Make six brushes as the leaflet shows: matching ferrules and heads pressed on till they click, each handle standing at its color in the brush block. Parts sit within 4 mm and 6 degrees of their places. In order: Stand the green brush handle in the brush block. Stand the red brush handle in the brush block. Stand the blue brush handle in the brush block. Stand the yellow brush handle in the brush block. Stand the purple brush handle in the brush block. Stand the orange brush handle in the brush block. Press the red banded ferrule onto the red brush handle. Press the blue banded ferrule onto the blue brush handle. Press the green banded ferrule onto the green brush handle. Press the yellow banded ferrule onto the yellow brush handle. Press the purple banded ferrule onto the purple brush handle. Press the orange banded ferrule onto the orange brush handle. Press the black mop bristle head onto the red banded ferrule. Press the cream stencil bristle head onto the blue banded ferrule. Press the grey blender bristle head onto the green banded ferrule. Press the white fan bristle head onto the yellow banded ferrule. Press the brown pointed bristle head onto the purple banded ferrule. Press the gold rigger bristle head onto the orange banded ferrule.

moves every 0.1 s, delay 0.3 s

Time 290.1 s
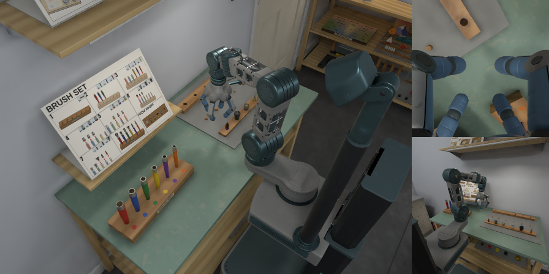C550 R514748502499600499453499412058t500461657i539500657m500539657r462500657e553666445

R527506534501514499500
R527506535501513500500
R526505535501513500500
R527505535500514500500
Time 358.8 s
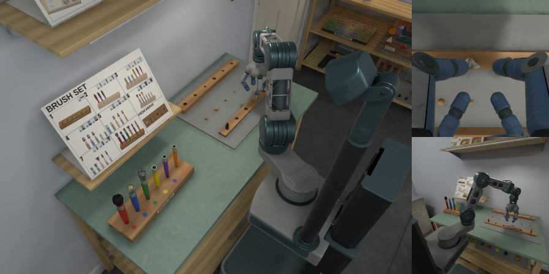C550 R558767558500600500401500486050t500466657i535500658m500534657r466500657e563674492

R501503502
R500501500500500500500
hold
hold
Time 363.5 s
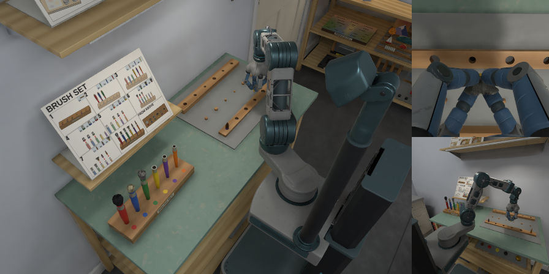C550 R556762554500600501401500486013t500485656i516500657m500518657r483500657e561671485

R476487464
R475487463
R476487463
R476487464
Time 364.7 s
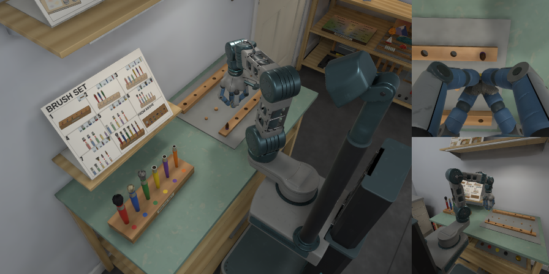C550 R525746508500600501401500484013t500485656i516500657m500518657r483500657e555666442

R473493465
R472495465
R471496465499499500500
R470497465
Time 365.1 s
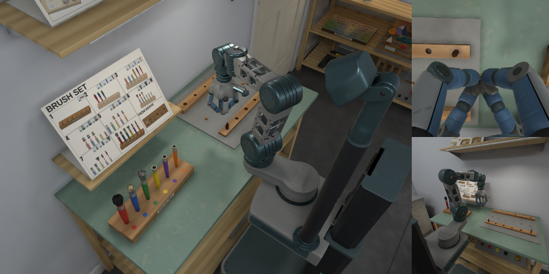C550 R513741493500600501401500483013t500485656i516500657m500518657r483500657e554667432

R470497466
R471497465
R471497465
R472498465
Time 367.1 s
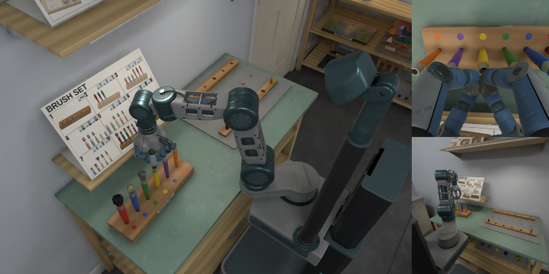C550 R454741431501600500402501481013t500485656i515500657m500517656r483500657e524669422

Ri467501477m498466475r535501475
Ri467501477m498466475r535501475
Ri467501477m498466475r535501475
Ri467501477m498466475r535501475
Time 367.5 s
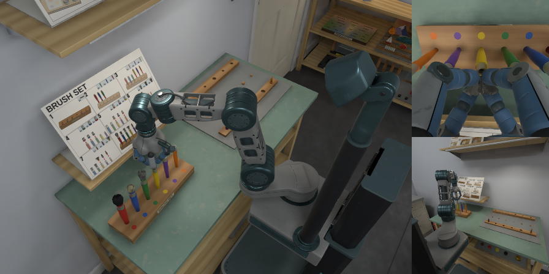C550 R453743431500600500402500481013t500485656i515500657m500517656r483500657e524669422

Ri467501477m498466475r535501475
Rt500518490i467501477m498466475r535501475
Ri467501477m498466475r535501475
Ri467501477m498466475r535501475
Ri467501477m498466475r535501475
R500501500499501499500i467501477m498466475r535501475
R500503500498502497500i467501477m498466475r535501475
R499503500497502496500i467501477m498466475r535501474
R499503501498501496500i467501477m498466475r535501474
R500502501499501497500i467501477m498466475r535501474
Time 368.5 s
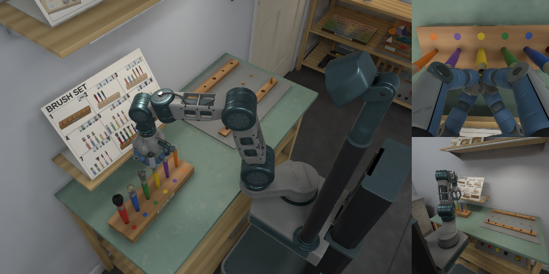C550 R453743431502600499402502482013t500485656i515500657m500517656r483500657e523669422

Ri467501477m498466475r535501475
R500500500499500500500i467501477m498466475r535501475
Ri467501477m498466475r535501474
Ri467501477m498466475r535501474
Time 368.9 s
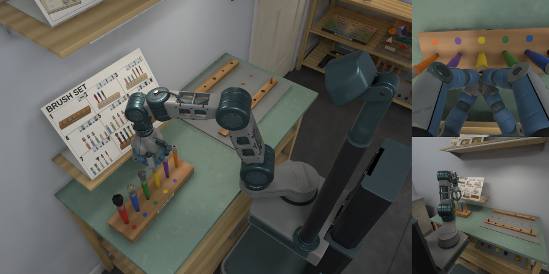C550 R453744431506600497401506484013t500485656i515500657m500517656r483500657e520671424

Ri467501477m498466475r535501474
Ri467501476m498465474r535501474
Ri467501476m498465474r535501474
Ri467501476m498465474r535501474
Rt499518490i467501476m498465474r535501474
R500501500t499518490i467501476m498465474r535501474
Rt499518490i467501477m498465474r535501474
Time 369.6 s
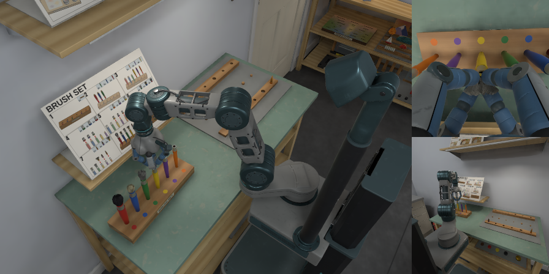C550 R453744431506600496401505484013t500485656i515500657m500517656r483500657e520671424

R500502500t499518490i467501476m498465474r535501474
Rt499518490i467502476m498465474r535501474
R500504499t499518490i467502476m498465474r535501474
R500505499t499518490i467502476m498465474r535501474
R500506500i467502477m498466475r535501475
R500508500i467502477m498466475r535501475
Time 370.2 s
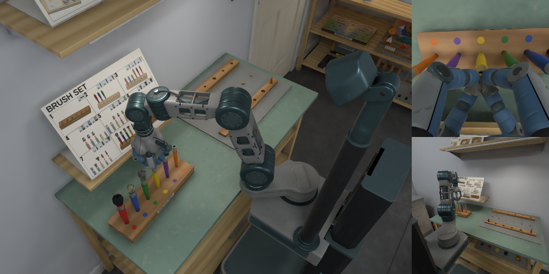C550 R453744431506600496401505484013t500485656i515500657m500517656r483500657e520671424

R500509500i467502477m498466475r535501475
Rt500521487i466500476m500468478r533500477
R500509500500500499500
hold
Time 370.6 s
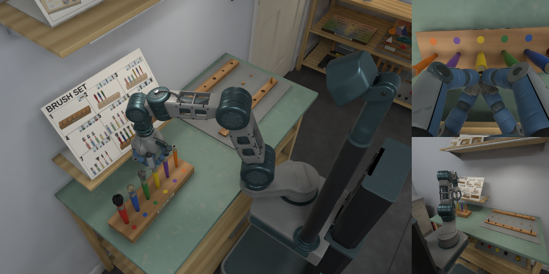C550 R453745431505600496401504484013t500485656i515500657m500517656r483500656e520670424

hold
R500506499
R500504499
R500502499
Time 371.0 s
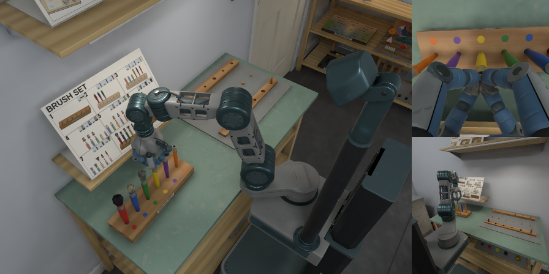C550 R453745431505600497401504484013t500486656i515500657m500517656r483500656e520670424

R500500499
R501500499
hold
hold
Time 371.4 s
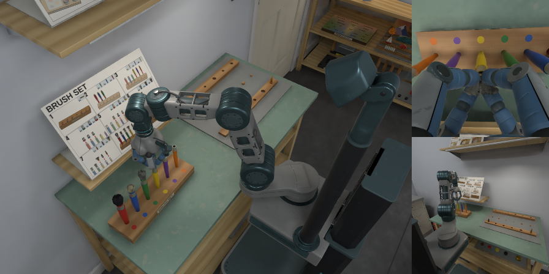C550 R453744431506600497401505484013t500486656i515500657m500517656r483500657e520671424

R501500500
hold
hold
hold
hold
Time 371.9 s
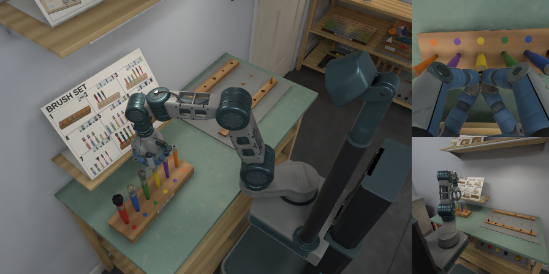C550 R453744431506600496401505484013t500486656i515500657m500517656r483500657e520670424

R500499500
R500499501499499501500
R500499501498498502500
R500500501497498502500
R500500500497498502500
hold
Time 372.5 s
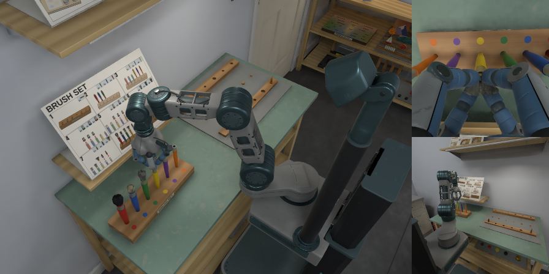C550 R453744431505600495402504482013t500486656i515500657m500517656r483500657e521670424

R501500500499500501500
R501500500499500500500
hold
hold
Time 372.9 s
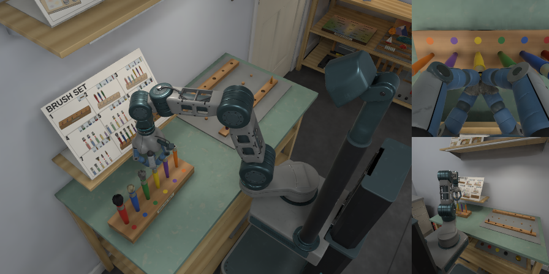C550 R453744431503600492402501481013t500486656i515500657m500517656r483500657e522670425

hold
R500501500e500501496
hold
R500501499
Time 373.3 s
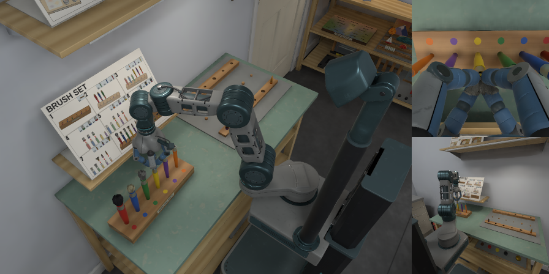C550 R453744431503600492402501481013t500486656i515500657m500517656r483500657e521670426

hold
R500501500
R500501500
R500502500
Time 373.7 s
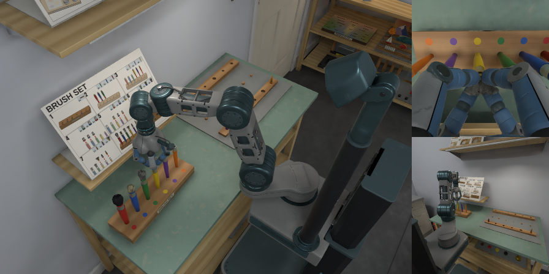C550 R453744431503600492402501481013t500486656i515500657m500517656r483500657e521670425

hold
R500502500
R501503500
hold
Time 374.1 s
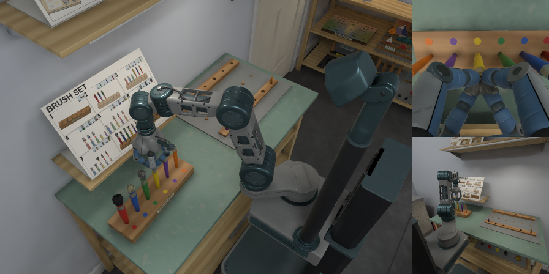C550 R453745431503600492402501481013t500486656i515500657m500517656r483500657e521670425

R500501500
hold
hold
R500502500
R499505500
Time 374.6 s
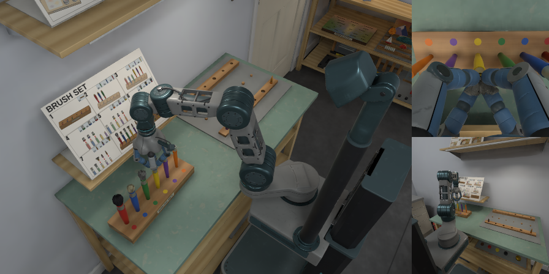C550 R453746431503600492402501481013t500486656i515500657m500517656r483500657e521670425

R499506500
R500506500
R500507500
R500508500
R500507500
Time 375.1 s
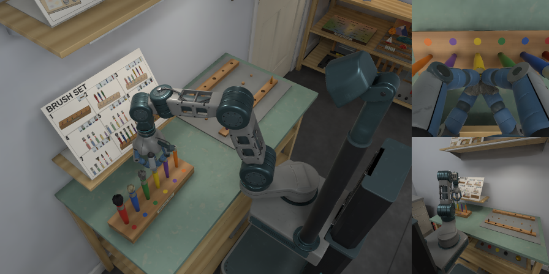C550 R453747431503600492402501481013t500486656i515500657m500517656r483500657e521670425

R501507500
R501508500
R500509500
hold
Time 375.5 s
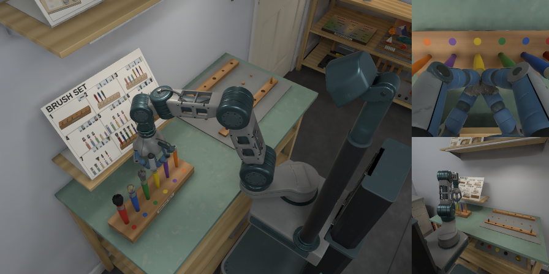C550 R453748431502600492402501480013t500486656i515500657m500517656r483500657e521670424

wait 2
R500506500
R500504500
R500502500
R500500501
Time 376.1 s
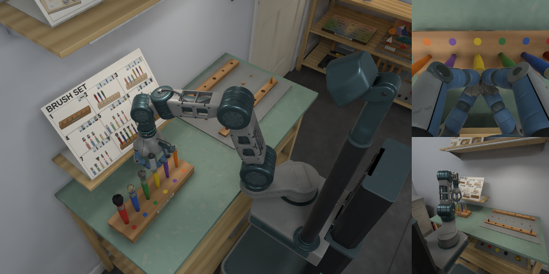C550 R453748431502600492402501480013t500486655i515500657m500517656r483500657e521670425

R500499501
R500497500
hold
hold
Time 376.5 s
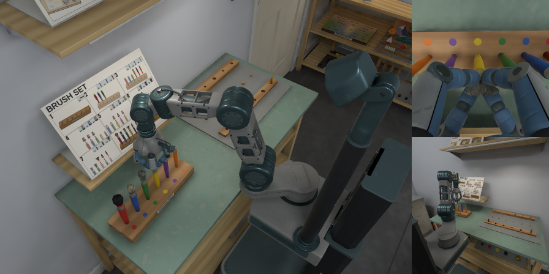C550 R453747431503600492402501481013t500486656i515500657m500517656r483500657e521671425

hold
R500501500
R500503500
hold
hold
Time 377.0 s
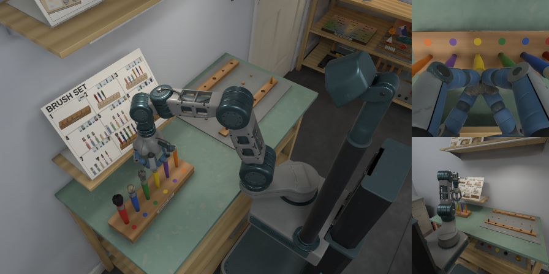C550 R453747431503600492402501481013t500486656i515500657m500517656r483500657e521670425

hold
Rt500511494i482500490m500482490r518500490
Rt500499500i500500501m500500501r499500500
Rt500498500i502500500m500502500r498500500
Rt500496500i504500500m500504500r496500500
Rt500489500i512500499m500510499r490500499
Rt500482501i518500499m500516500r485500500
Rt500487501i515500500m500513500r489500500
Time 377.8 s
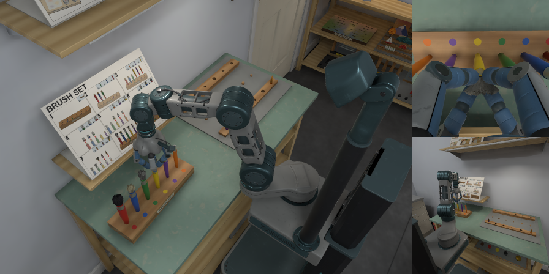C550 R453747431503600492402501481019t500483656i518500657m500521657r480500657e521670425

Rt500493501i507500500m500506500
hold
Rm500499501
hold
